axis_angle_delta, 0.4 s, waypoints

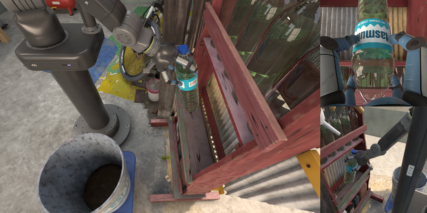R 203 567 398, 0 78 -63, -71 45 55, 84, tips 0 -52 146, 51 -1 146, 2 48 146, -51 -1 146. Camera 655 445 784, -59 4 -80, 4 100 2

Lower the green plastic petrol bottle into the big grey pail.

position: 9.1 -14.0 5.6; rotation: -0.59 0.06 -0.81 13.0; gripper: 7.0; thumb: 0.0 3.3 -0.9; index: -5.1 0.4 -2.1; middle: -0.4 -4.8 -2.1; ring: 4.7 0.4 -1.8
